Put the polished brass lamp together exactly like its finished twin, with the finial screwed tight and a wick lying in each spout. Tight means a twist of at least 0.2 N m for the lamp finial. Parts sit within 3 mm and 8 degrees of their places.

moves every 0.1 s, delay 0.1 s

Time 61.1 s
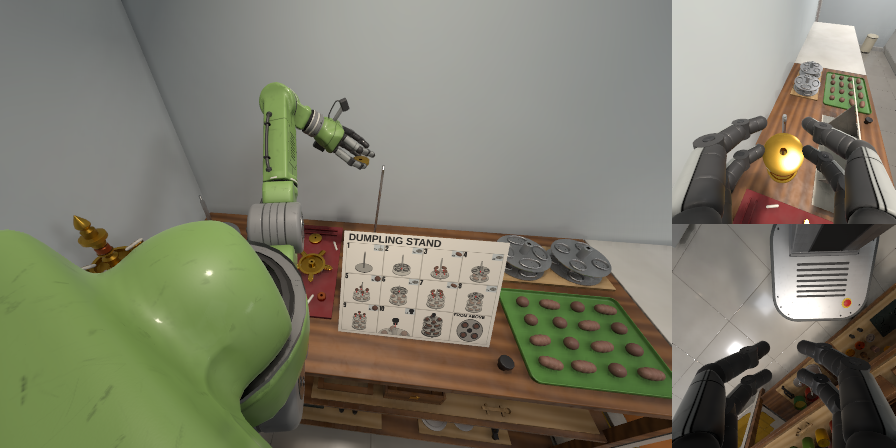C542 R560711221500600500436500577029t518477647i518523646m482523646r482477647e512632163 L520586418581557514517500401038t518527647i518473646m482470647r482530647e474583340 E550542

Lm500528491r500473491
hold
Lm500529491
L504498499r500472491
L512497500m500530490r500472490
L521496502r500471490
L528497503
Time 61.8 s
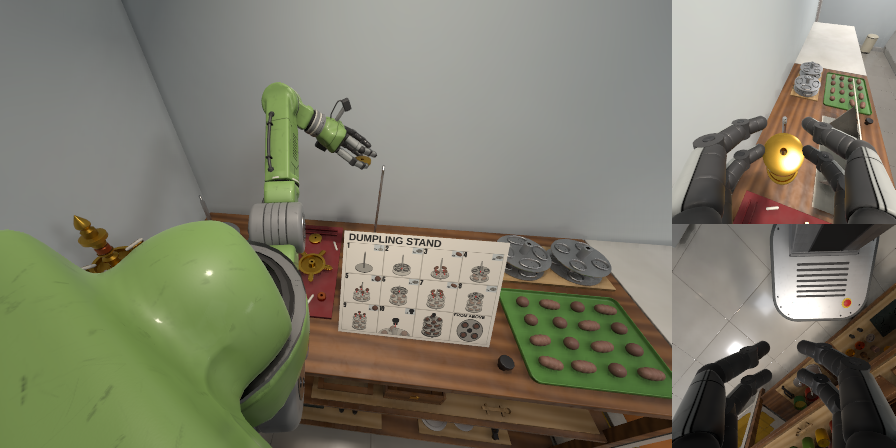C542 R560711221500600500436500577029t518477647i518523646m482523646r482477647e512632163 L522586418581557514517500401038t518527647i518473646m482470647r482530647e475583340 E550542

L530499503m500531490
L527500502r500470490
L520501501m500532489r500470489
L512503500r500469489
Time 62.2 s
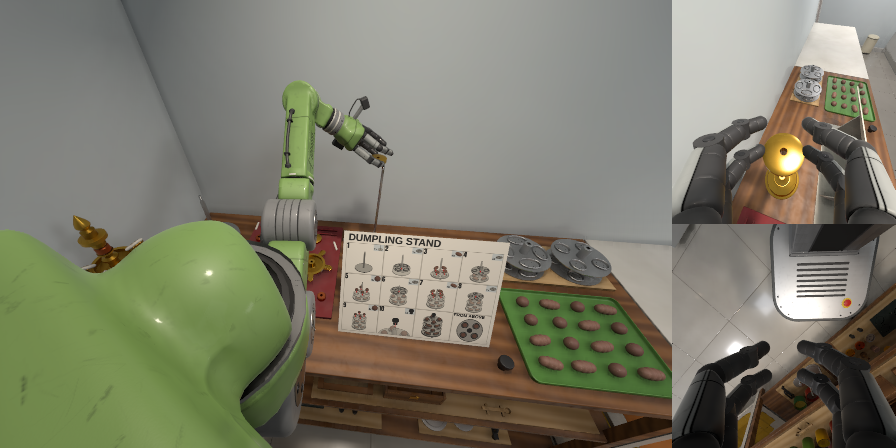C542 R559711221500600500436500577029t518477647i518523646m482523646r482477647e511632163 L534586420581557514517500401038t518527647i518473646m482471647r482530647e480583342 E550542

L506504499
L502506498
L500507498m500533488r500468488
L500507499
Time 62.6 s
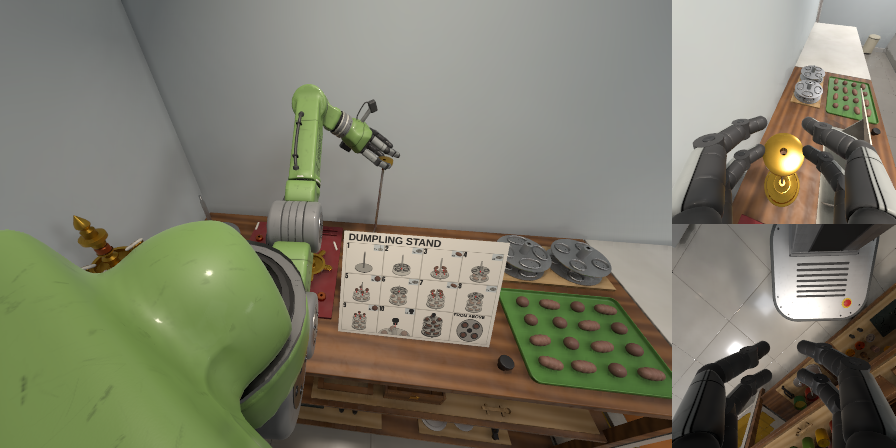C542 R560711221500600500436500577029t518477647i518523646m482523646r482477647e512632163 L537588421581557514517500401038t518527647i518473646m482471647r482530647e482584342 E550542

L500505499m500534488r500467488
hold
Lm500534487r500467487
Lr500466487
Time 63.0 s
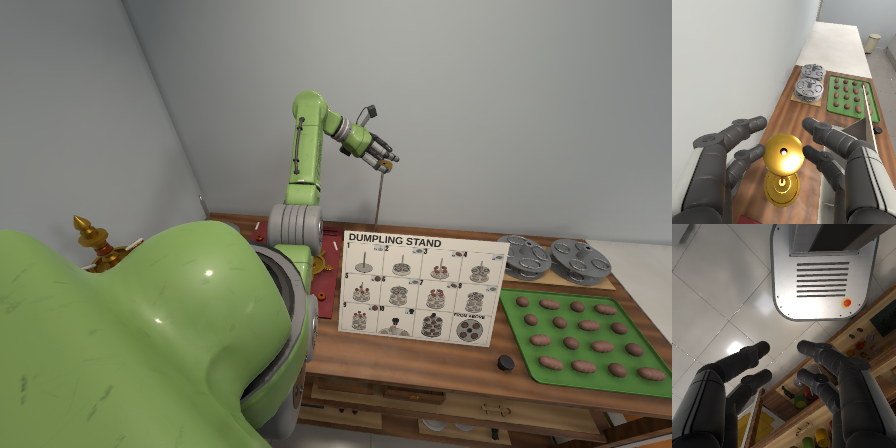C542 R560711221500600500436500577029t518477647i518523646m482523646r482477647e512632163 L537591421581557514517500401038t518527647i518473646m482471647r482530647e482586342 E550542

Lm500535487
L500504498r500465487
L500513498m500535486r500465486
Re500499500 L500525498e500519497
L500534499m500536486r500464486e500524495
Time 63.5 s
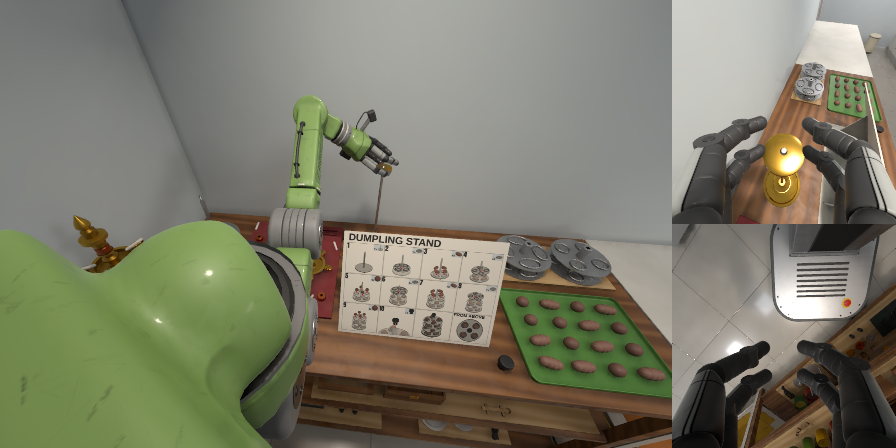C542 R560711222500600500436500577029t518477647i518523646m482523646r482477647e512632164 L537595421581557514517500401038t518527647i518473646m482471647r482530647e482588341 E550542

Re500500500 L500544499e500528494
L500550499r500464485
L500553499m500537485r500463485
L500553499
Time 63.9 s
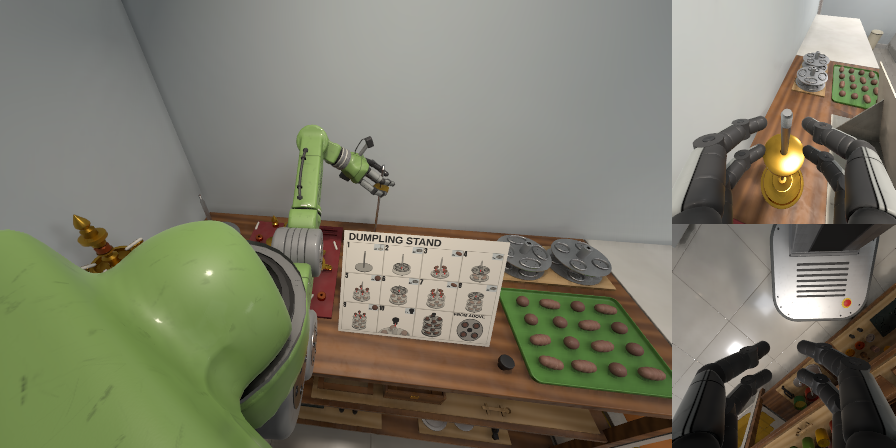C542 R560710222500600500436500577029t518477647i518523646m482523646r482477647e512632164 L537614421581557514517500401038t518527647i518473646m482471647r482530647e482598339 E550542

L500553499
L500553499r500462484
L500551499
L500549499m500537484r500461484
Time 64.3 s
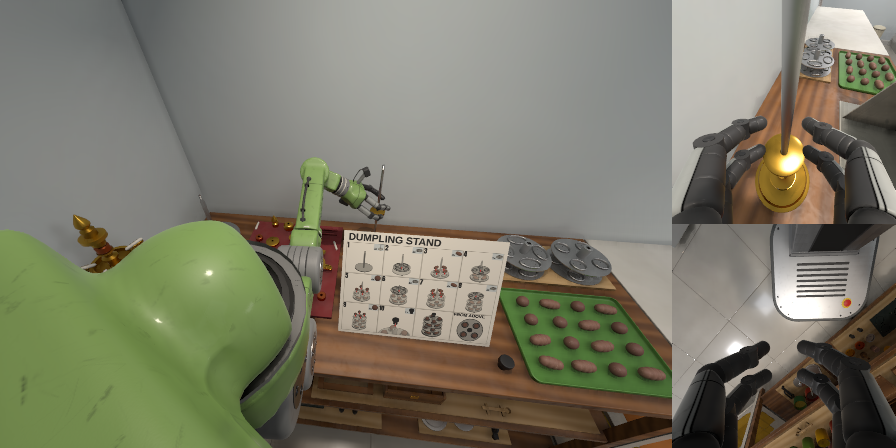C542 R560710222500600500436500577029t518477647i518523646m482523646r482477647e512632164 L537637421581557514517500401038t518527647i518473646m482471647r482530647e482608336 E550542

L500544499m500538484
L500539499
L500532499
L500526499
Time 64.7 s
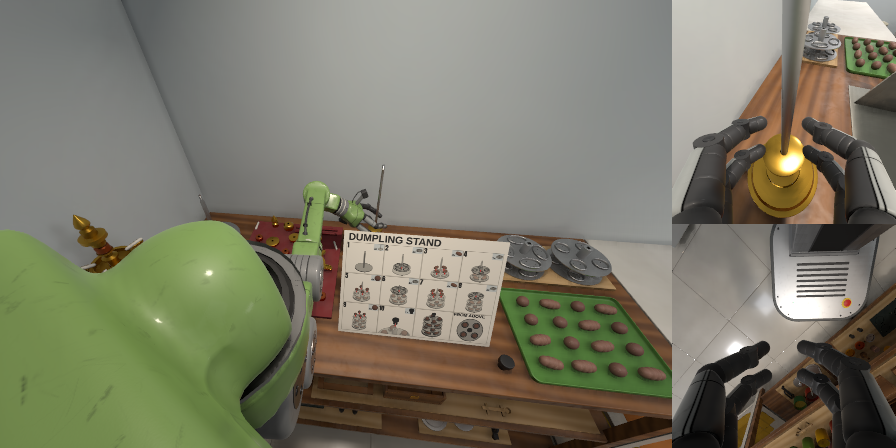C542 R560710222500600500436500577029t518477647i518523646m482523646r482477647e512632163 L537655421581557514517500401038t518527647i518473646m482471647r482530647e482614335 E550542

L500520499
L500514499
L500508499
hold
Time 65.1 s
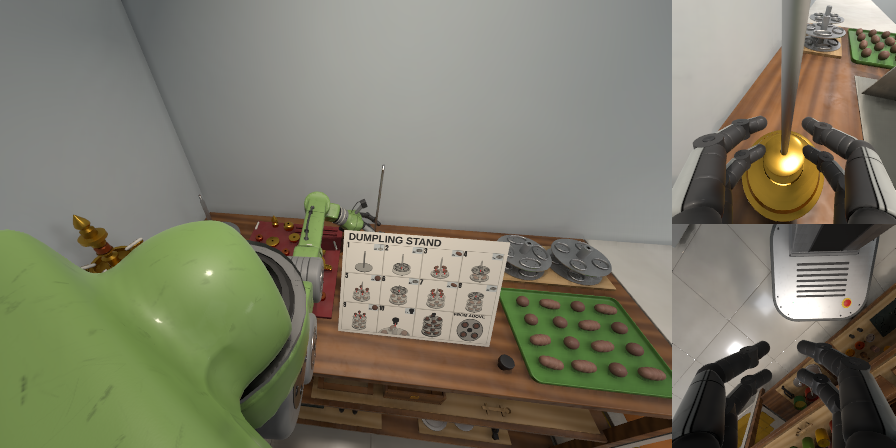C542 R560710222500600500436500577029t518477647i518523646m482523646r482477647e512632163 L537664421581557514517500401038t518527647i518473646m482471647r482530647e482617336 E550542

L500500499
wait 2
Lt500506500i500494500m500533486r500466486
Lt500511500i500488500m500527489r500472489
Lt500512500i500488500m500523490r500475490
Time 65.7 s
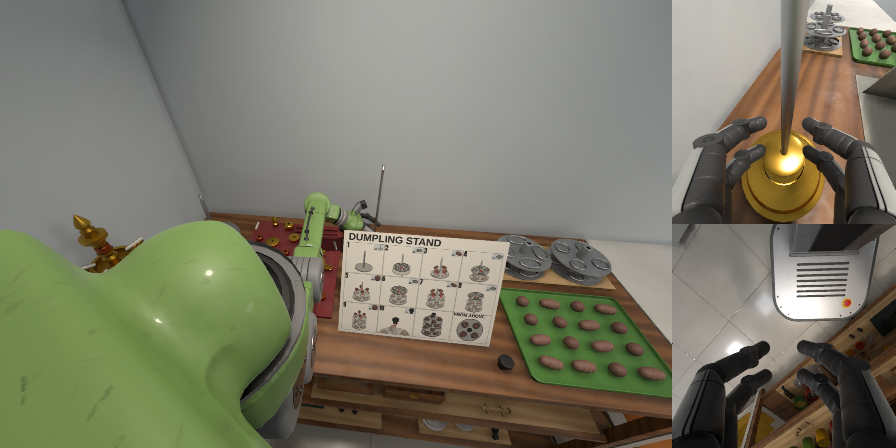C542 R560710222500600500436500577029t518477647i518523646m482523646r482477647e512632164 L537664421581557514517500401040t518528647i518472646m482471647r482530647e482617336 E550542

Lm500521491r500477491
Lm500519492r500479492
Lm500518494r500480493
Lm500516495r500482494
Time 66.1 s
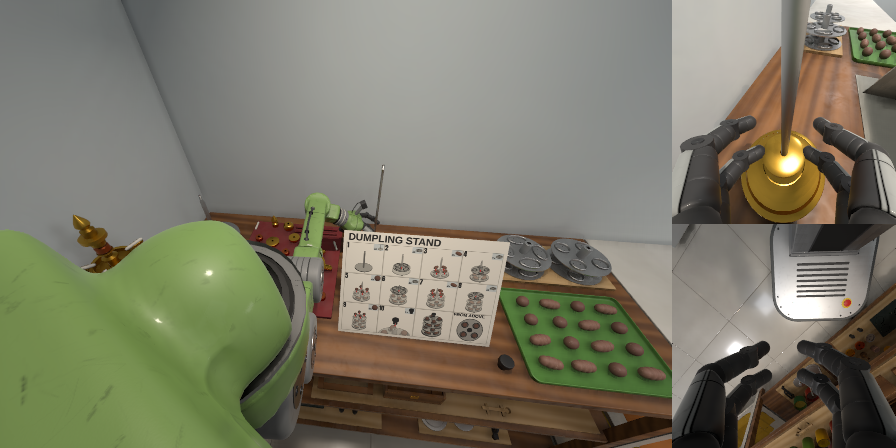C542 R559710222500600500436500577029t518477647i518523646m482523646r482477647e512632164 L537664421581557514517500401063t518540647i518461646m482470645r482530645e482617336 E550542

Lm500514496r500484495
Lm500512497r500486496
Lm500510498r500487496
Lm500509499r500489497
Lm500507499r500491498
Lm500505500r500492499
Lm500503500r500494499
Lm500502500r500496499
Lm500500501r500497500
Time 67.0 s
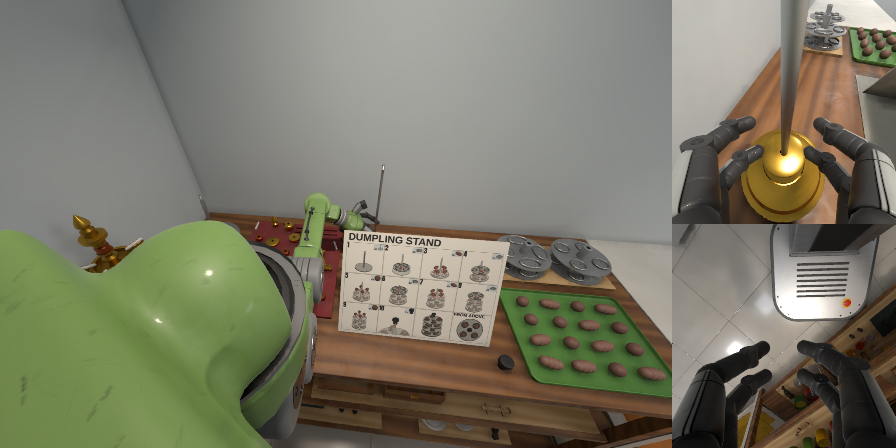C542 R560710222500600500436500577029t518477647i518523646m482523646r482477647e512632164 L537664421581557514517500401063t518540647i518461646m482469646r482531645e482617336 E550542

L500499499m500498501r500499500
Lm500497501r500500501
Lm500495500r500502501
Lm500493500r500503501
Lm500494500r500504500
Lr500506500
L497496498m500498500
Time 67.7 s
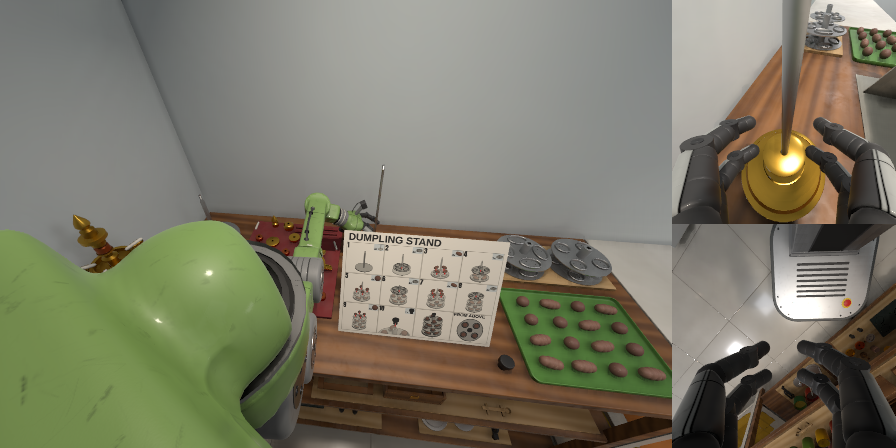C542 R560710222500600500436500577029t518477647i518523646m482523646r482477647e512632163 L537664421581557514517500401063t518540647i518461646m482462646r482534646e482617336 E550542

L491492497r500504500
L481487496500498500500
L470484495500495501500
L458486497500487501500
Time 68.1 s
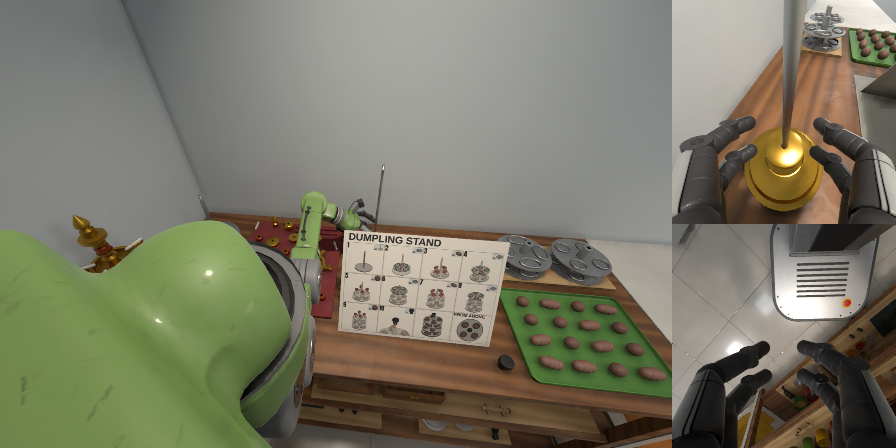C542 R559710221500600500436500577029t518477647i518523646m482523646r482477647e512632163 L533661420581557515518500402063t518540647i518461646m482460646r482539646e480617334 E550542

L448491501500475501500
L442495504499465501500
L440495508499459501500
L441495512499456501500
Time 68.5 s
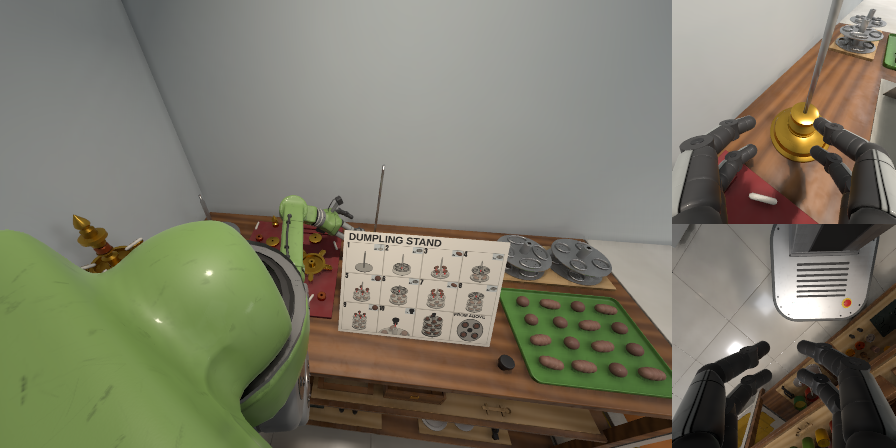C542 R560710221500600500436500577029t518477647i518523646m482523646r482477647e512632164 L513658422571559540549500413063t518540647i518461646m482460646r482540646e475624320 E550542

L442495517499454501500
Re500499500 L444496521500453501500e505509482
L445496524501452501500
L447499526502452501500
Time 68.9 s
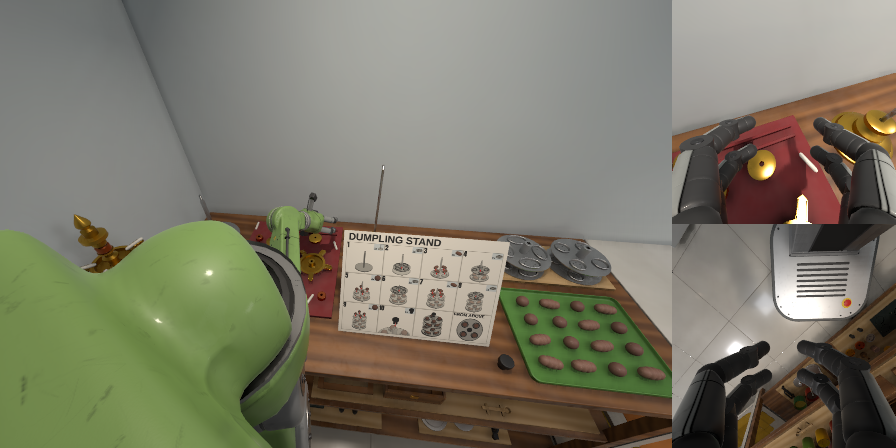C542 R560710222500600500436500577029t518477647i518523646m482523646r482477647e512631164 L487656430533561573592499460064t518540647i518460646m482460646r482540646e475628309 E550542

L448502529503452501500
L453505528503456501500
L460507524503463502500
L469508518502471502500
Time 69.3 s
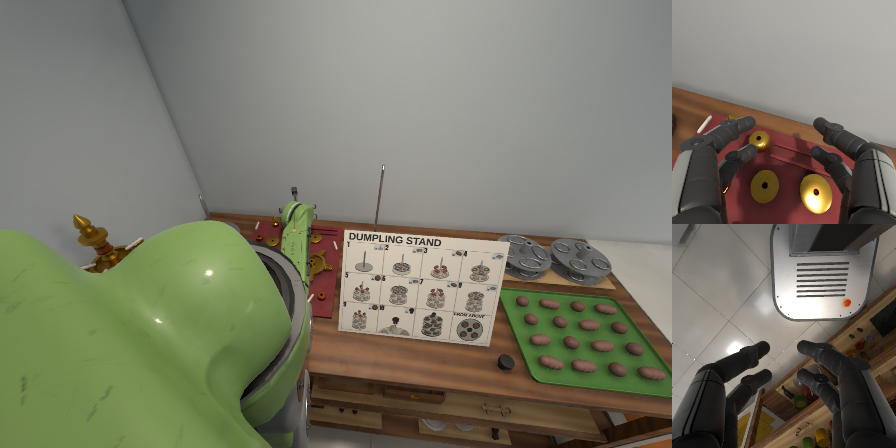C542 R560710222500600500436500577029t518477647i518523646m482523646r482477647e512631164 L464657442481559578597499524064t518540647i518460646m482460646r482540646e477626316 E550542

L480507512501480501500
L489504506501488501500
L495501502
hold
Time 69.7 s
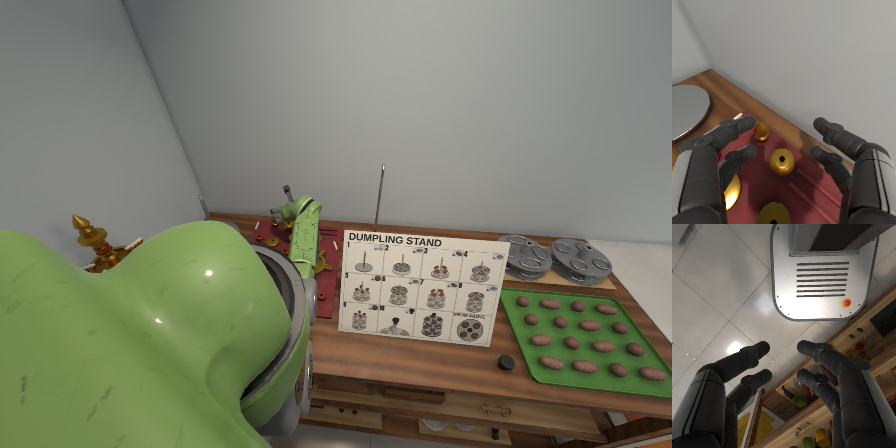C542 R560710221500600500436500577029t518477647i518523646m482523646r482477647e512631163 L453660447457558570585499553064t518540647i518460646m482460646r482540646e479622326 E550542

hold
hold
hold
hold
hold
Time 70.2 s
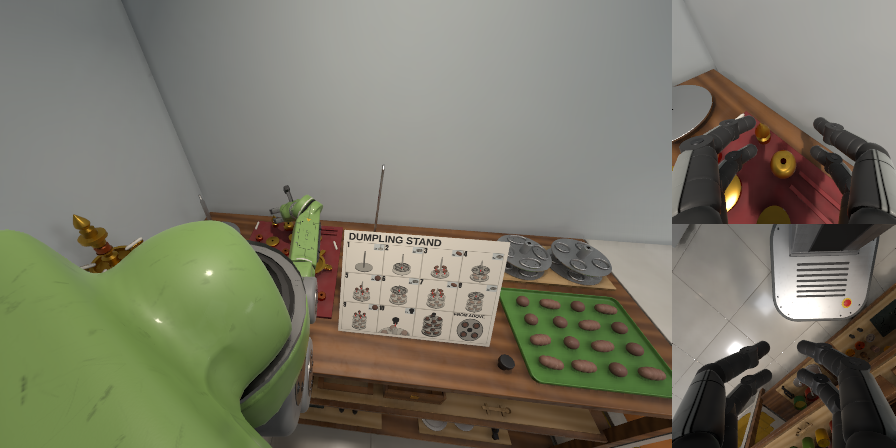C542 R560710222500600500436500577029t518477647i518523646m482523646r482477647e512631164 L453661448456557569585500553064t518540647i518460646m482460646r482540646e479622327 E550542

hold
hold
L500499498
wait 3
L501505498t500495500i500505500m500505500r500495500
L501512498t500492499i500512499m500512499r500488499
L501519498t500498500i500502500m500502500r500498500
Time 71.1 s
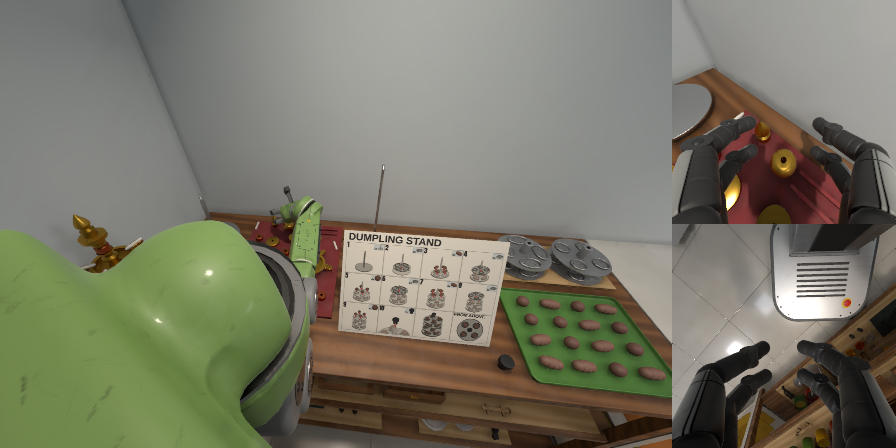C542 R560710222500600500436500577029t518477647i518523646m482523646r482477647e512631164 L453662447456557569585500553059t518538647i518463646m482462646r482538646e479623327 E550542

L500520499t500495499i500506499m500506499r500494499
L500521499t500501501i500497501m500497501r500502501
L500517499
L500512499
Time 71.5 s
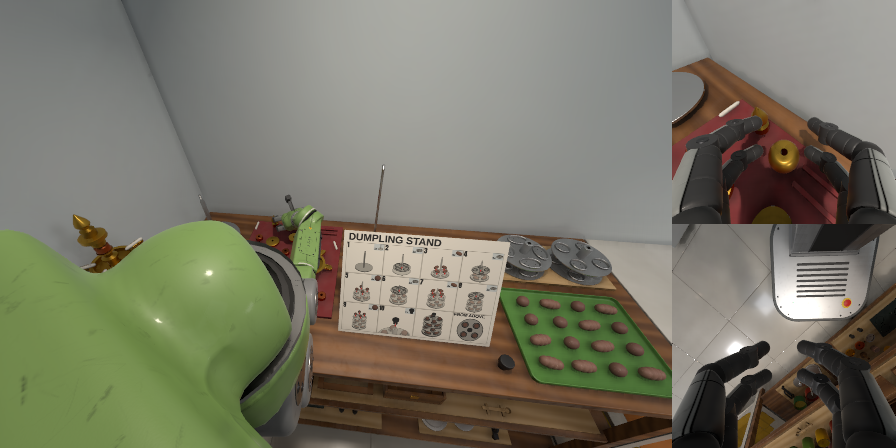C542 R560710222500600500436500577029t518477647i518523646m482523646r482477647e512631164 L453671448456557569584500554051t518534647i518467646m482467646r482533646e479624327 E550542

L501509498i500499500m500499500r500501500
L500504499
L500501499
Lt500500499
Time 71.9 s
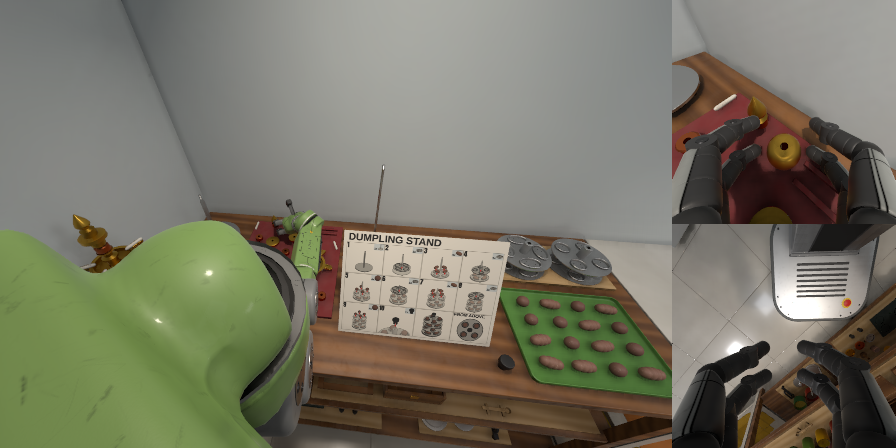C542 R560710222500600500436500577029t518477647i518523646m482523646r482477647e512631164 L453675447456557569585500553054t518535647i518465647m482465647r482535647e479625328 E550542

hold
Lt500496500i500503500m500503500r500497500
Lt500491500i500509500m500509500r500492500
Lt500491500i500508500r500492500
Lt500492498i500513497m500513497r500487497
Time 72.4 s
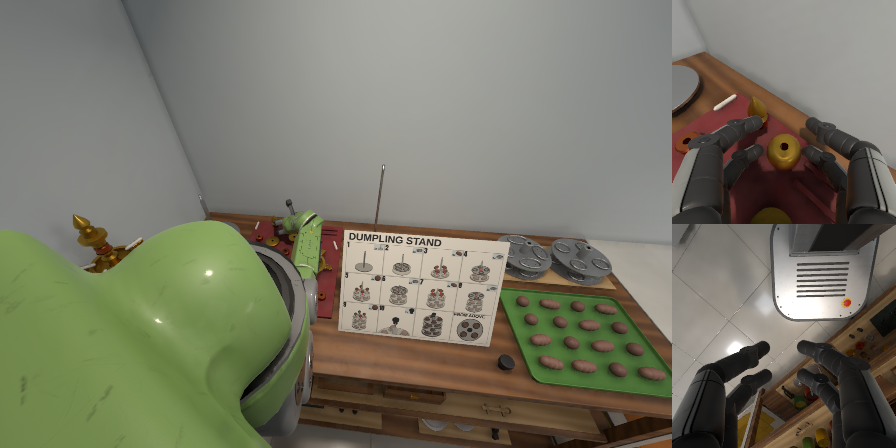C542 R560710222500600500436500577029t518477647i518523646m482523646r482477647e512631164 L453675447456557569585500553043t518529647i518470647m482470647r482530647e479625328 E550542

Lt500498500i500502500m500502500r500498500
Lt500498500i500503500m500504500r500497500
Lt500488497i500516495m500520494r500480494
Lt500477491i500532486m500535485r500465485
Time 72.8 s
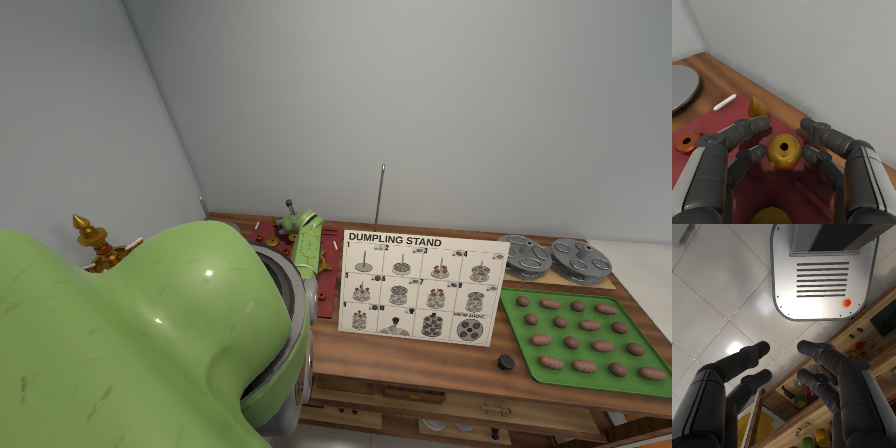C542 R560710222500600500436500577029t518477647i518523646m482523646r482477647e512631164 L453675447456557569585500553032t518524646i518476646m482473647r482528647e479625328 E550542

L500498499t500477490i500532484m500538482r500462482
Lt500510504i500486505m500502500r500497500
Lm500502501r500496501
Lm500503501
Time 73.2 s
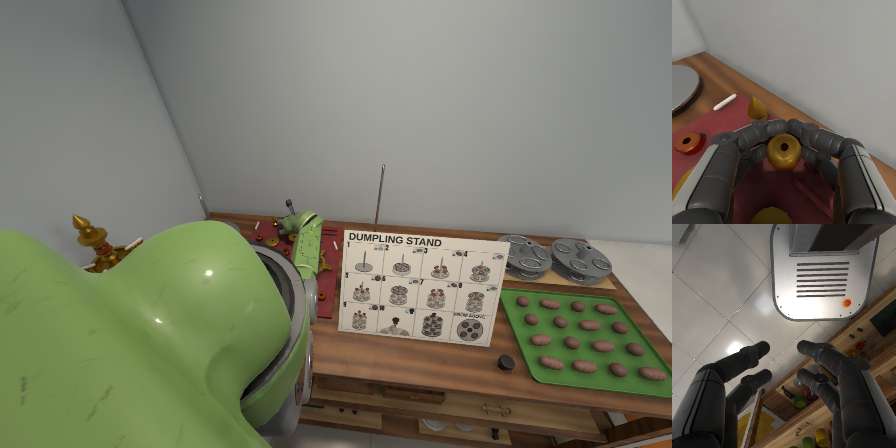C542 R560710221500600500436500577029t518477647i518523646m482523646r482477647e512631163 L453675447456557569585500553006t518514644i518491642m482474647r482527647e479625328 E550542

Lm500505500r500494500
Lm500506499r500493499
Lm500507498r500492498
Lm500508498
Lr500491498
Lm500509498r500490498
Lm500509497r500490497
Lm500510497r500489497
Lm500511497
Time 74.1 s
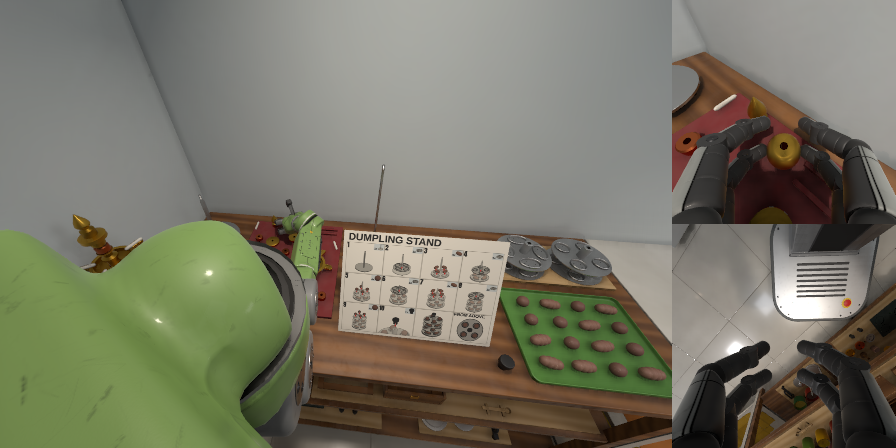C542 R560710222500600500436500577029t518477647i518523646m482523646r482477647e512631164 L453675447456557569585500553030t518523647i518477646m482474647r482526648e479625328 E550542

Lm500511497r500488497
Lm500512497r500487497
L500497499r500487496
L500494499m500513496r500486496
L500487499m500514496
L501480498r500485496
Re500504499 L505472496500504500500m500515496r500485495e500497498
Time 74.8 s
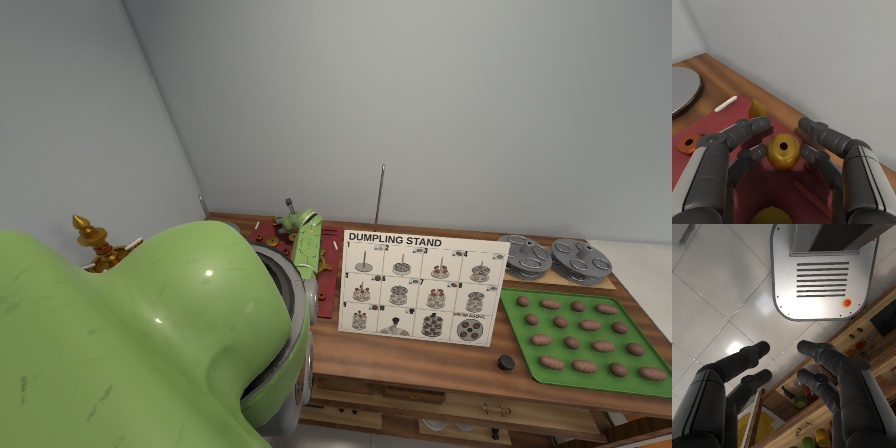C542 R560710221500600500436500577029t518477647i518523646m482523646r482477647e512631163 L453673447456557569585500553030t518523647i518477646m482474647r482526647e479625327 E550542

L511464493501509501500r500484495e500499485
L519455489502516501500m500516495e498504476
Re501499500 L526452486502523501500m500517495r500484495e497503472
L530450484501529500500r500483494
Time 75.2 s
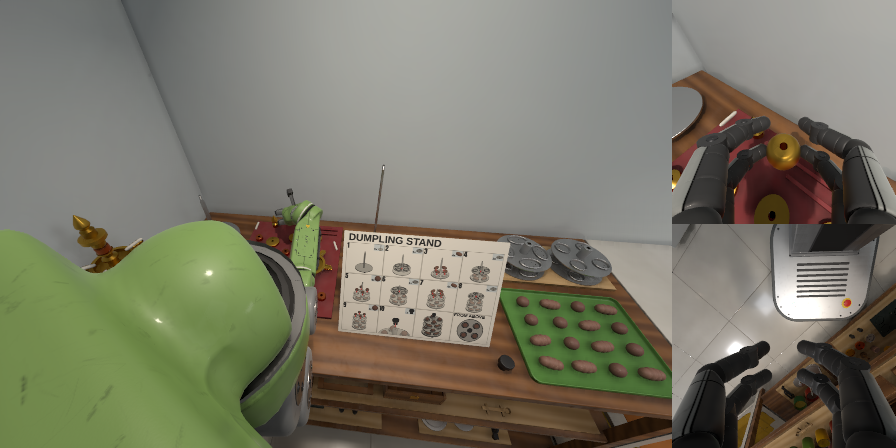C542 R560711221500600500436500577029t518477647i518523646m482523646r482477647e512632163 L458660445465556575590500543030t518523647i518477646m482474647r482526647e479626321 E550542

L531449483501533500500m500518494
L532449483501538500500r500482494
L533450483500542500500m500519494r500482494
L535450484500545499500m500519494r500481494
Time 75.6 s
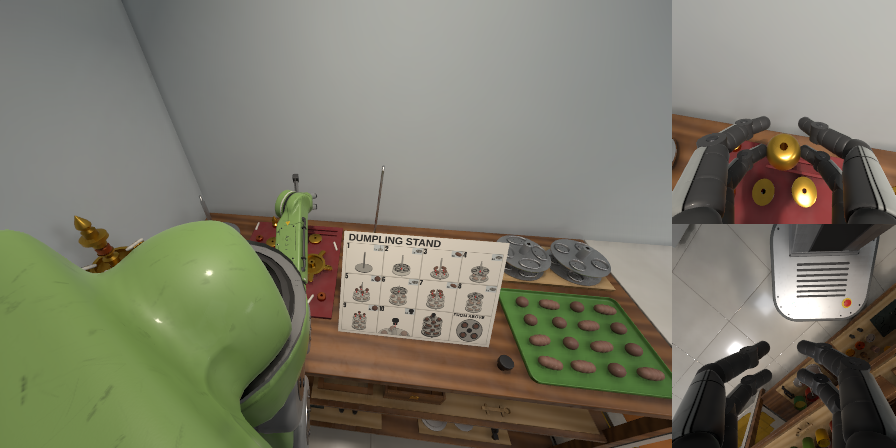C542 R560711222500600500436500577029t518477647i518523646m482523646r482477647e512633164 L472640439501555583600500498030t518523647i518477646m482474647r482526647e476624312 E550542

L536451484499546499500m500520494
L536450483499545500500r500480493
L536450484499543501500m500521493
L536451484499541501500r500479493
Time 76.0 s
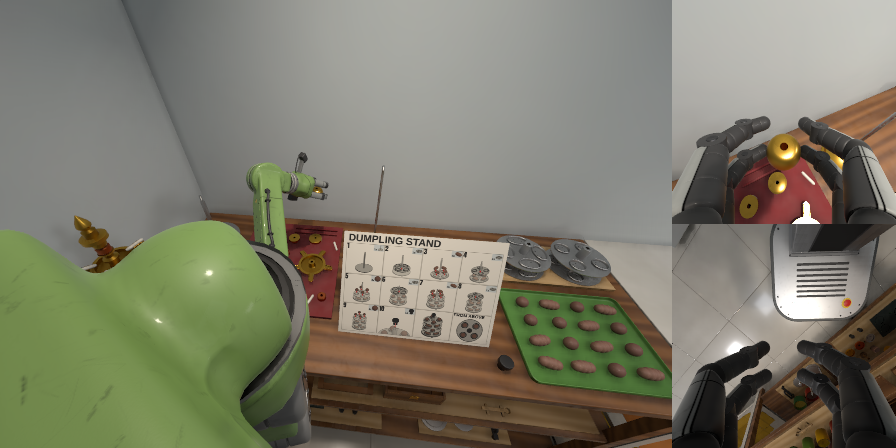C542 R560711222500600500436500577029t518477647i518523646m482523646r482477647e512633164 L488620432550556566580500439030t518523647i518477646m482474647r482526647e470614320 E550542

L537450485499538500500m500522493
L537450485499535500500r500478493
L536452486499531500500m500523493
L533457488500525500500m500523492r500477492
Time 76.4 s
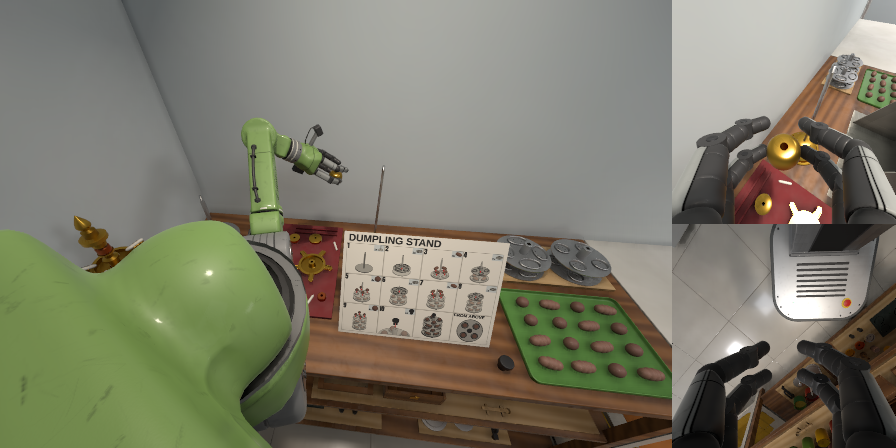C542 R560711221500600500436500577029t518477647i518523646m482523646r482477647e512633163 L504601425576558530537500407030t518523647i518477646m482474647r482526647e468594335 E550542

L528464490500520500500e508463523
L521474492500514499500m500524492r500476492e507477518
L514482494500509499500e505488513
L506490496m500525492r500475492e503495507
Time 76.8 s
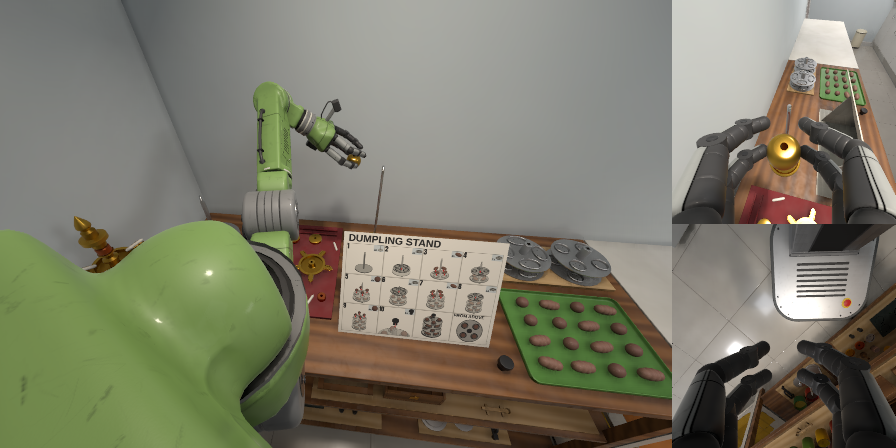C542 R560711221500600500436500577029t518477647i518523646m482523646r482477647e511633163 L516587420582557506507500400030t518523647i518477646m482474647r482526647e472579345 E550542

Lm500525491r500475491e501498503
Lm500526491r500474491
hold
hold
L509498498m500527490r500473490
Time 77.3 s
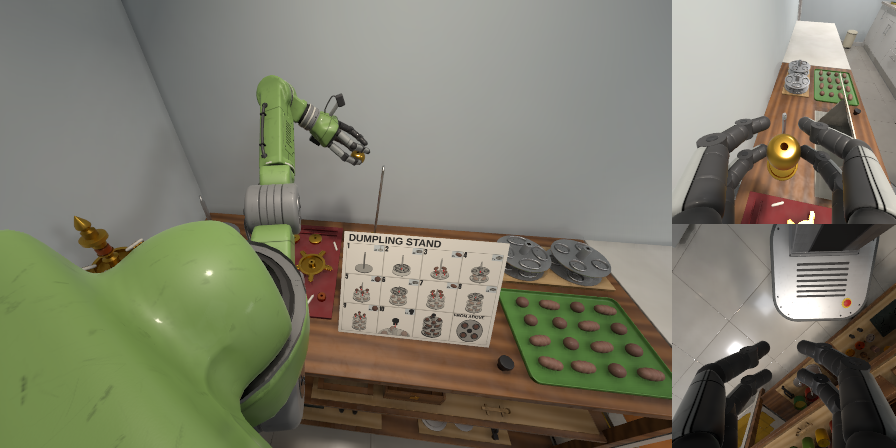C542 R560711221500600500436500577029t518477647i518523646m482523646r482477647e512633163 L518585420582557503504500400030t518523647i518477646m482474647r482526647e472577346 E550542

L519498499r500472490
L529498499
L534498499m500528490
L533499499r500471490
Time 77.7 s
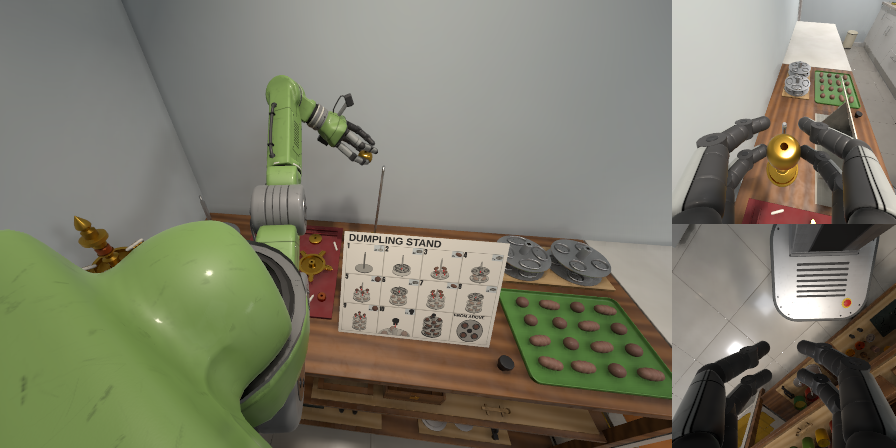C542 R560711221500600500436500577029t518477647i518523646m482523646r482477647e512633163 L525584420582557503504500400030t518523647i518477646m482474647r482526647e476578346 E550542

L527501499m500529489r500471489
L517503498r500470489
L509504498m500530489
L503505498r500470488
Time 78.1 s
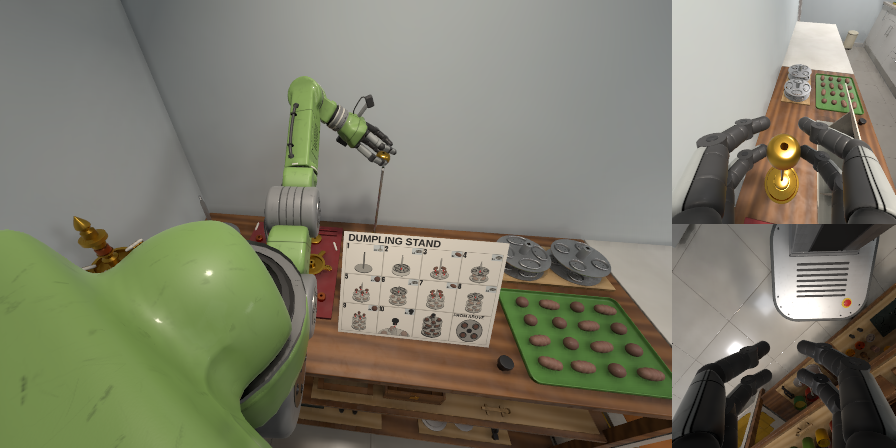C542 R559711221500600500436500577029t518477647i518523646m482523646r482477647e511633163 L536586420582557503504500400030t518523647i518477646m482475647r482526647e481579347 E550542

L501506498r500469488
L500506498
L500507498m500531488r500469487
L500512498r500468487
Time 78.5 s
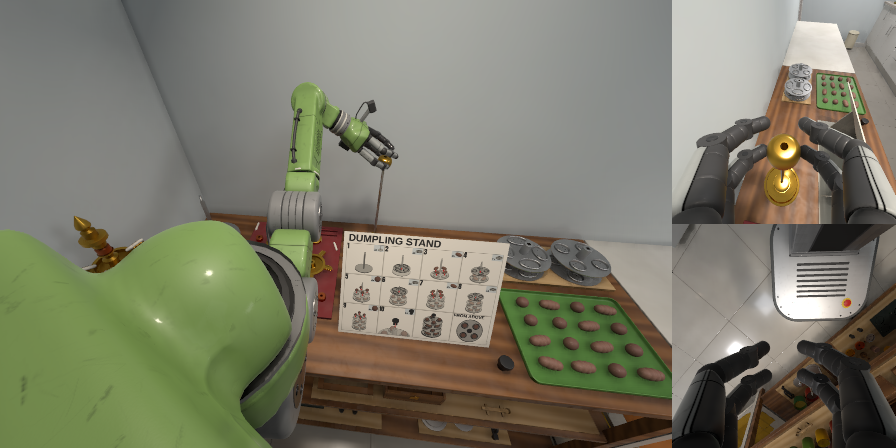C542 R560711221500600500436500577029t518477647i518523646m482523646r482477647e512633163 L537589420582557504504500400030t518523647i518477646m482475647r482526647e482582346 E550542

L500519498m500532488
L500529498
L500537498m500533487r500467486
L500545498
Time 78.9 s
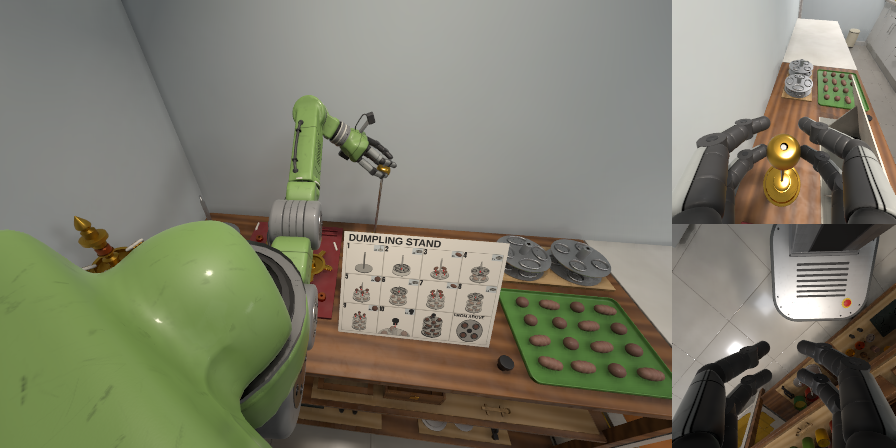C542 R560711221500600500436500577029t518477647i518523646m482523646r482477647e512633163 L537597420582557504504500400030t518523647i518477646m482475647r482525647e482587345 E550542

L500549499
L500552498r500466485
L500552498m500534486
L500552499r500465485
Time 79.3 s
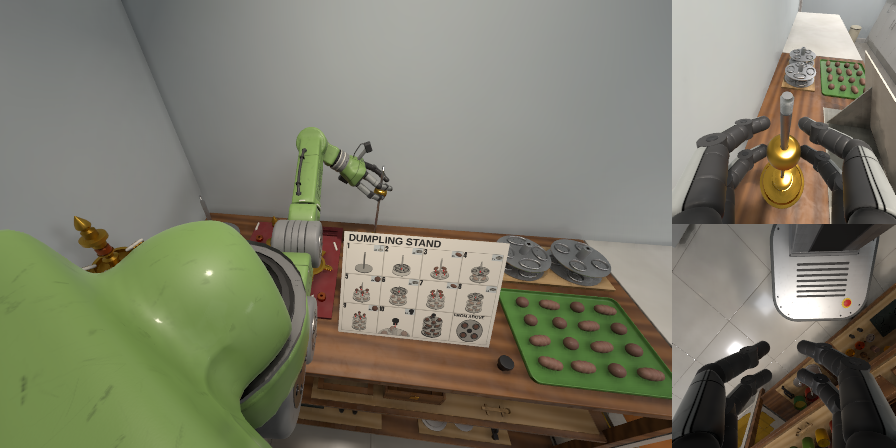C542 R560711221500600500436500577029t518477647i518523646m482523646r482477647e512633163 L537618420582557503504500400030t518523647i518477646m482475647r482525647e482598343 E550542

L500551499
L500547498m500535485e500521497
Re500503499 L500542498r500464484e500519498
L500537499
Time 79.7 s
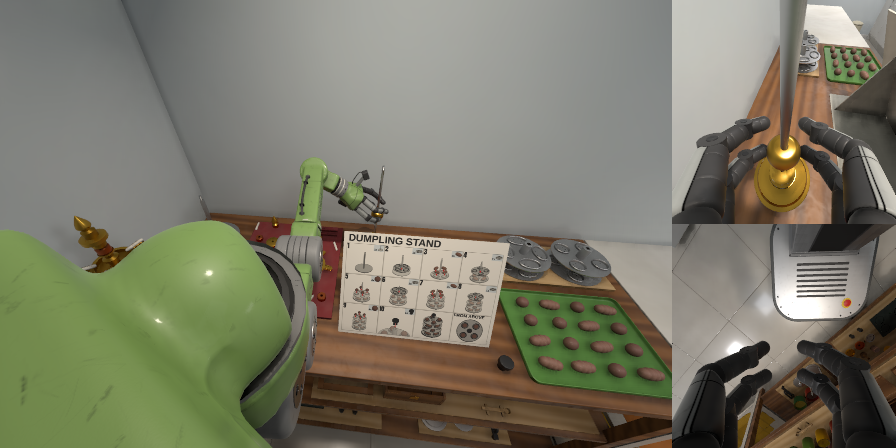C542 R560711221500600500436500577029t518477647i518523646m482523646r482477647e512632163 L537639420582557503504500400030t518523647i518477646m482475647r482525647e482607341 E550542

L500532499
L500527498m500536484
L500522499r500463483
L500516499
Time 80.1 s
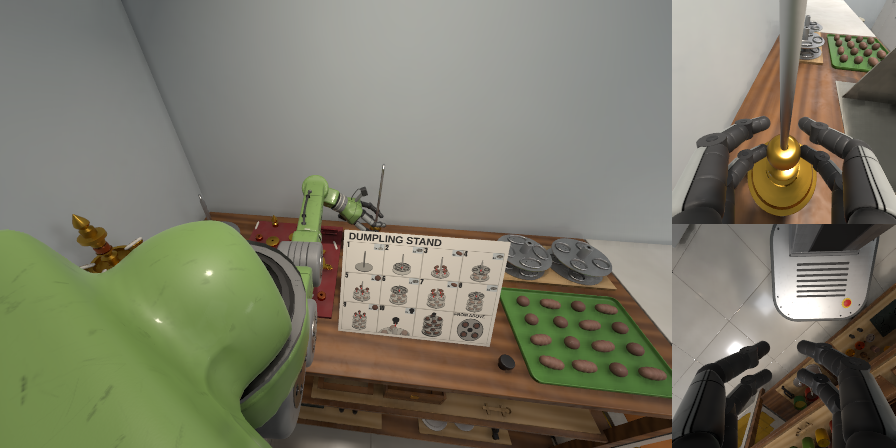C542 R560710221500600500436500577029t518477647i518523646m482523646r482477647e512632163 L537653420582557503504500400030t518523647i518477646m482475647r482525647e482611341 E550542

L500511499m500537484
L500505499m500537483r500462482
hold
Lm500537483
